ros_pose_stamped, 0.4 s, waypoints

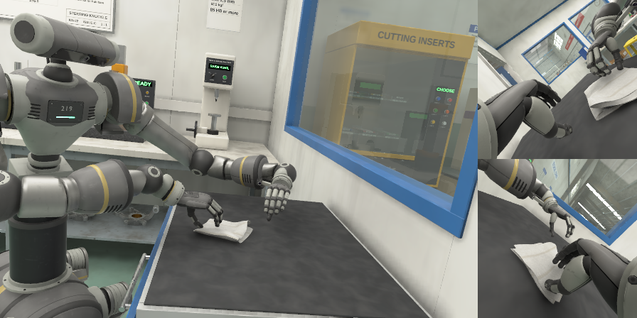R 549 234 31, 19 39 -90, 59 69 42, 31, tips 12 18 104, 18 61 105, 3 61 105, -11 61 102, -24 63 92. L 644 375 59, 27 -56 -78, -35 70 -62, 44, tips 13 -11 104, 18 -68 105, 4 -68 105, -10 -68 102, -23 -69 92. Camera 1139 -380 383, -63 75 -20, 75 65 12
right_pose: {position: {x: 0.5488, y: 0.2339, z: 0.0312}, orientation: {x: 0.328, y: 0.919, z: 0.219, w: 0.023}}
right_gripper: {position: 0.0309}
right_thumb: {thumb_x: 0.0123, thumb_y: 0.0176, thumb_z: 0.1043}
right_index: {index_x: 0.0180, index_y: 0.0608, index_z: 0.1054}
right_middle: {middle_x: 0.0029, middle_y: 0.0614, middle_z: 0.1050}
right_ring: {ring_x: -0.0106, ring_y: 0.0614, ring_z: 0.1023}
right_little: {little_x: -0.0235, little_y: 0.0628, little_z: 0.0922}
left_pose: {position: {x: 0.6436, y: 0.3749, z: 0.0588}, orientation: {x: -0.216, y: 0.920, z: -0.320, w: 0.073}}
left_gripper: {position: 0.0444}
left_thumb: {thumb_x: 0.0127, thumb_y: -0.0109, thumb_z: 0.1045}
left_index: {index_x: 0.0178, index_y: -0.0679, index_z: 0.1054}
left_middle: {middle_x: 0.0036, middle_y: -0.0677, middle_z: 0.1053}
left_ring: {ring_x: -0.0103, ring_y: -0.0679, ring_z: 0.1024}
left_little: {little_x: -0.0230, little_y: -0.0694, little_z: 0.0921}

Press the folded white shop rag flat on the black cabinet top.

right_gripper: {position: 0.0311}
right_thumb: {thumb_x: 0.0118, thumb_y: 0.0172, thumb_z: 0.1044}
right_index: {index_x: 0.0180, index_y: 0.0603, index_z: 0.1054}
right_middle: {middle_x: 0.0029, middle_y: 0.0615, middle_z: 0.1050}
right_ring: {ring_x: -0.0106, ring_y: 0.0609, ring_z: 0.1023}
right_little: {little_x: -0.0235, little_y: 0.0625, little_z: 0.0922}
left_pose: {position: {x: 0.6437, y: 0.3647, z: 0.0623}, orientation: {x: -0.217, y: 0.920, z: -0.320, w: 0.074}}
left_gripper: {position: 0.0445}
left_thumb: {thumb_x: 0.0125, thumb_y: -0.0101, thumb_z: 0.1045}
left_index: {index_x: 0.0178, index_y: -0.0677, index_z: 0.1054}
left_middle: {middle_x: 0.0036, middle_y: -0.0676, middle_z: 0.1052}
left_ring: {ring_x: -0.0107, ring_y: -0.0686, ring_z: 0.1018}
left_little: {little_x: -0.0233, little_y: -0.0688, little_z: 0.0922}
